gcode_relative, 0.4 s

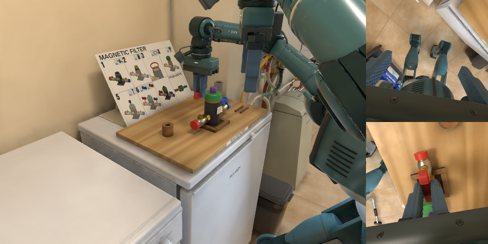R 466 -251 169, 0 0 -100, 86 -51 0, 14. L 345 75 331, 0 0 -100, 0 -100 0, 110. Base. Camera 391 572 474, 14 -88 -45, -99 -16 0

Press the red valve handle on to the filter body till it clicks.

T1 G91 G1 X-1.3 Y3.3 Z-43.8 A0.0 B0.0 C0.8 S6.6
